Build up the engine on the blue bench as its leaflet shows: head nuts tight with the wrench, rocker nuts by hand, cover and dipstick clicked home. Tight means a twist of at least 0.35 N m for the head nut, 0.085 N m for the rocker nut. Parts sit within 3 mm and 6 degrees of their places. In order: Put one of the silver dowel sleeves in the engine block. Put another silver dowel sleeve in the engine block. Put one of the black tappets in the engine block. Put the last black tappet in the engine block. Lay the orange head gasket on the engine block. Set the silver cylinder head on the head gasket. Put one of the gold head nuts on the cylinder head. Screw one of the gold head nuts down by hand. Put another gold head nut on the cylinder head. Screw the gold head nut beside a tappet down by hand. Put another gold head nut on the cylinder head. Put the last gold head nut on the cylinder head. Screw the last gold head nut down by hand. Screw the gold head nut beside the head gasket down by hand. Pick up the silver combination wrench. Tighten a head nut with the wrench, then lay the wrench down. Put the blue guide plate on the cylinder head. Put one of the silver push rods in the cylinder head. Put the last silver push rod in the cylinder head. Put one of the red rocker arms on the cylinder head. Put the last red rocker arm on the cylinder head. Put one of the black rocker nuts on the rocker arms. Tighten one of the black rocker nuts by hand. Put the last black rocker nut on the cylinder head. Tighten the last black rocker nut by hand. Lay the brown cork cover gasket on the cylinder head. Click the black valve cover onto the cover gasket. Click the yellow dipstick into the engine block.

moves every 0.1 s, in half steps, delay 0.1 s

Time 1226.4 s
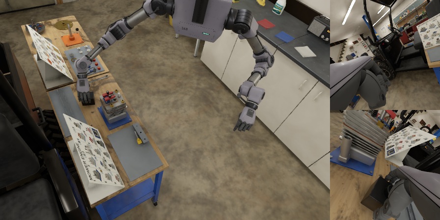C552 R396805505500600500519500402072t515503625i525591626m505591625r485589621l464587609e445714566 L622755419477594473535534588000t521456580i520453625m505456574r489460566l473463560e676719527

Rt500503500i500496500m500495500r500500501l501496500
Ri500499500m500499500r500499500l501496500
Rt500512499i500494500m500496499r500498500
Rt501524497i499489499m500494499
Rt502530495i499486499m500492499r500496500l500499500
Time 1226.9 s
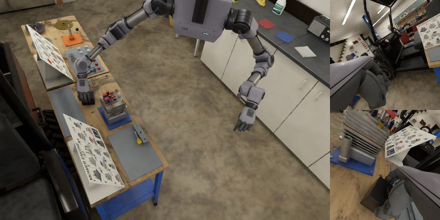C552 R396805505500600500519500402060t515510624i524585625m505585625r486585622l465582609e445714566 L622755419477594473535534588000t521456580i520453625m505456574r489460566l473463560e676719527

R500500500t502526496i499488499m500493499
Rt501523497i499487499m500491499
Rt501520498i499489500m500492500r500497500l500498500
Rt501516499i499491500m500493500
Rt501514499i500493500m500495500r500498500
Rt500512499i500494500m500496499
Rl500499500
Rt500513499
Rt500515499i500493500
Rt500516499m500495500l500498500
Rm500495499l500498500
R500496500i500492499l500498500
R500488500l500498500
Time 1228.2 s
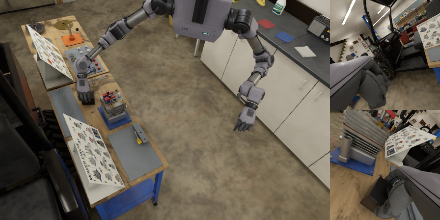C552 R396805505500600500519500402059t515510625i524584626m505584625r486584622l465582609e445714566 L622755419477594473535534588000t521456580i520453625m505456574r489460566l473463560e676719527

R498480500
R498472498
R500468500i500493500l500498501
R500470500
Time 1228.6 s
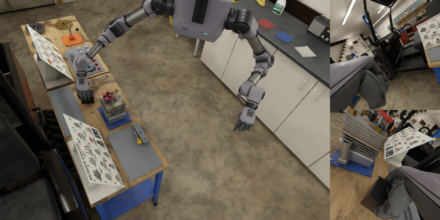C552 R396800505500600500519500402059t515509625i524584625m505584625r486584622l465581609e443711569 L622755419477594473535534588000t521456580i520453625m505456574r489460566l473463560e676719527

R500476500
R500484500t500515499l499500500
Rl499500500
R500498500l499500500
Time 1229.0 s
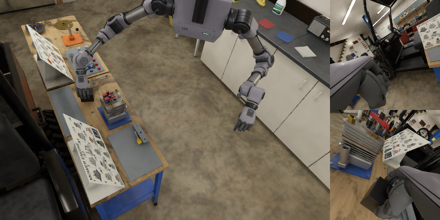C552 R396796505500600500519500402059t515509625i524584625m505584625r486584622l465582609e441708573 L622755419477594473535534588000t521456580i520453625m505456574r489460566l473463560e676719527

Rl499500500
Rl499499500
Rl499499500
Rl499499500
Rl499499500
Rl499499500
Rl499499500
R500498500l498499500
R501488496500498500500l498499500
R500472492500494500500l498498500
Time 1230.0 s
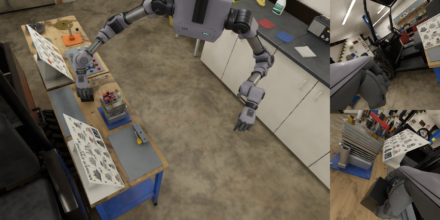C552 R396796505500600500519500402059t515509625i524584625m505584625r486584622l465582609e441707573 L622755419477594473535534588000t521456580i520453625m505456574r489460566l473463560e676719527

R501452487500488500500l498498500
R501436484500484500500l498498500
R502426481500480500500i500493500l498498500
R502424481500480500500i500493500l498498500
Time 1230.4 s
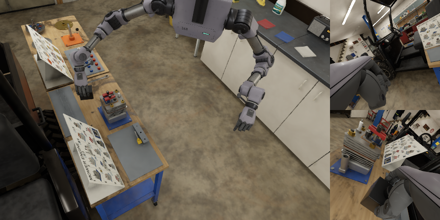C552 R396786502500600500528500404059t515509625i524584625m505584625r486584622l465581609e438702575 L622755419477594473535534588000t521456580i520453625m505456574r489460566l473463560e676719527

R506424480500482500500t501516499i500493500l498498500
R508426480500482500500i500493500m500495500l498497500
R511428477500484498500t501517499l498497500
R515428476500484498500t500517498l498497501
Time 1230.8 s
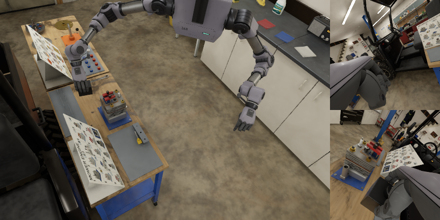C552 R398768497499600500542500409059t516510625i524584626m505584625r486584622l465581609e431687576 L622755419477594473535534588000t521456580i520453625m505456574r489460566l473463560e676719527

R517432476500484498500i500492499l498498501
R519430475500484500500i500492499r500498500l498498500
R521432473500486500500i500492499l498499500
R525436472500486500500t500515499i500493500l497499500
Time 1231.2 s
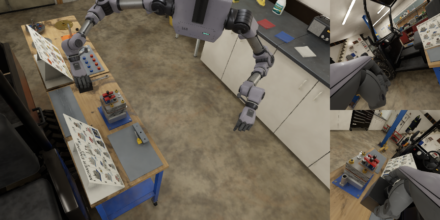C552 R401756493499600500550501414059t516510625i524584625m505584626r486584622l465581609e428678575 L622755419477594473535534588000t521456580i520453625m505456574r489460566l473463560e676719527

R536450470500490498500t500514499i500494500l498498500
R550464465500494498500i500494500m500496499l498498500
R560478463t500513499i500494500l498498500
R563486460i500494500l498498500
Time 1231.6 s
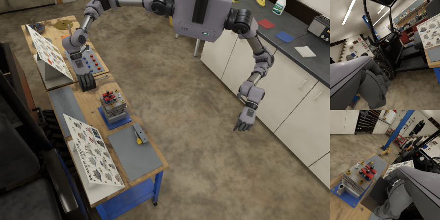C552 R410747486500600500556500417059t515510625i524584625m505584625r486584622l465581609e425670573 L622755419477594473535534588000t521456580i520453625m505456574r489460566l473463560e676719527

R566494463t500514499i500494500l498498500
R569496469t500515499i500493500m500495500l497497500
R573498478i500493500l497497501
R575500486500502500500i500493500l497498501
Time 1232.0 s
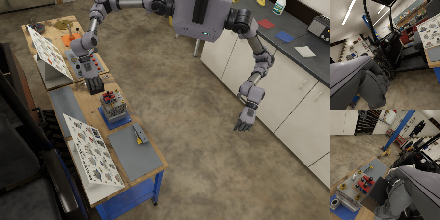C552 R423745479500600500556500417059t515510625i524584626m505584625r486584622l465580609e427675574 L622755419478594473535534588000t521456580i520453625m505456574r489460566l473463560e676719528

R570502491i500493499l497498500
R562502493500502500500i500493499l497499500
R548502496i500493499l497499500
R534502497i500494500l497498500
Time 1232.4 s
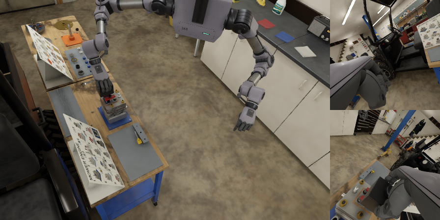C552 R437745477499600500555501416059t515509625i524584625m505584626r486584622l465581609e428678575 L622755419478594473535534588000t521456580i520453625m505456574r489460566l473463560e676719527

R518500498t500514499i500494500m500496499l497498500
Ri500494500l497498500
Ri500494500l497498500
R500500500i500494500l497497500
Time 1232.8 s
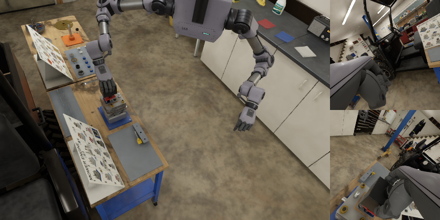C552 R440746477499600500554501416059t515509625i524584625m505584625r486584622l465581609e429681576 L622755419477594473535534588000t521456580i520453625m505456574r489460566l473463560e676719527

Ri500494500l497497500
Rt500515499i500494500l497498501
Ri500493500l497498501
Ri500493500l497498500
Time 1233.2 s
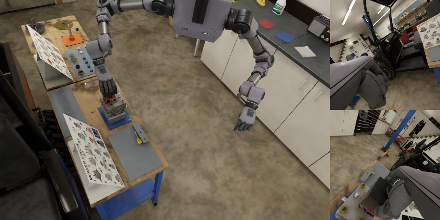C552 R441746477500600500555501416059t515510625i524584625m505584625r486584622l465581609e429681576 L622755419477594473535534588000t521456580i520453625m505456574r489460566l473463560e676719527

Ri500493500l496499500
Ri500493500l496499500
Rt500516498i500493499m500495499l496498500
Ri500493499l496497500
R500504500502500500500i501493500l496497500
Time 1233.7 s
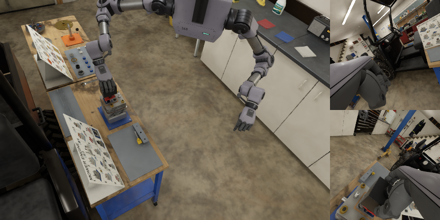C552 R441746477500600500555500416059t515510625i524584626m505584625r486584622l465581609e429681576 L622755419477594473535534588000t521456580i520453625m505456574r489460566l473463560e676719527

R500510498t500515499i501494500l497497500
R500516498502500500500t500514499i501494500m500496500l497497500
R500520498t500513499i501494500l497498501
R500522498i501495500l497498501
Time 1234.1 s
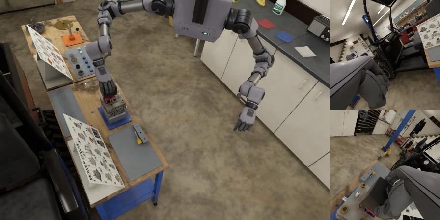C552 R440748477500600502555501416059t515509624i524584625m505584625r486584622l465580609e431688576 L622755419478594473535534588000t521456580i520453625m505456574r489460566l473463560e676719527

R500524498i501495500l497498500
R500526500i501495500l497499500
R500526500500500500500i501494500l497499500
R500524500i501494500l497498500
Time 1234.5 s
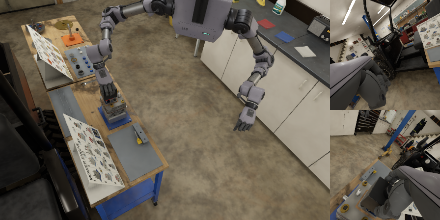C552 R440753477500600502555502416059t515509624i524584625m505584625r486584622l465581609e435696575 L622755419478594473535534588000t521456580i520453625m505456574r489460566l473463560e676719528

R500522500i501494500l497498500
R500522500i501494500l497498500
R502520500i501494500l497497500
R502516500i501494500l497497500
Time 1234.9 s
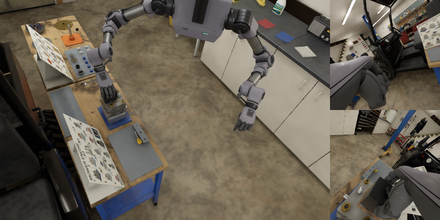C552 R440758477500600502555502416059t515509624i524584626m505584625r486584622l465581609e439703575 L622755419477594473535534588000t521456580i520453625m505456574r489460566l473463560e676719528

R500510500i501494500l497498500
R498506500i501494500l497498501
Ri501494500l497498501
Ri501494500l497497501
